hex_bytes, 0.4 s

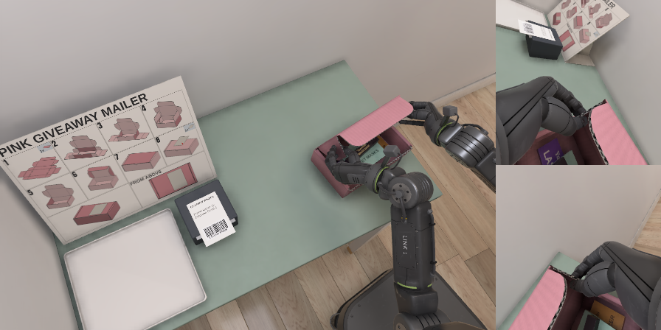R 370 814 521, -81 41 41, 55 32 77, 0, tips 11 36 104, 16 47 105, 7 51 108, -10 52 103, -22 40 91. L 209 813 411, -10 41 91, 92 -32 25, 1, tips 11 -34 103, 16 -46 105, 5 -50 107, -11 -49 103, -24 -41 91. Base. Camera 1738, 0 91 41, 100 0 0

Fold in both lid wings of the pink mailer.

7787F07C68258D1796FFF8008008008008008008008008008008008008008008007818167C77D18CB854FFF800800800800800800800800800800800800800800800800800800
